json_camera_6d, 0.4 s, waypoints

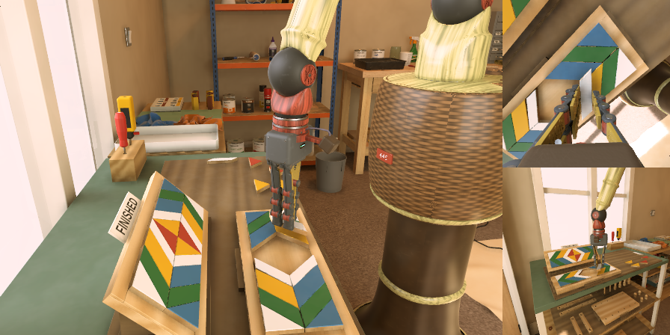R 72 94 750, 1 93 38, 58 -31 75, 20. Base. Camera 445, -1 -93 -37
{"arm": {"position": [0.072, 0.094, 0.750], "rotation": [-0.816, -0.213, 0.538, 0.578, -0.312, 0.754], "gripper": 0.020}, "base": [0.000, 0.000, 0.000]}

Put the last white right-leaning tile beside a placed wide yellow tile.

{"arm": {"position": [0.085, 0.113, 0.725], "rotation": [-0.769, -0.224, 0.598, 0.639, -0.296, 0.711], "gripper": 0.012}, "base": [0.000, 0.000, 0.000]}
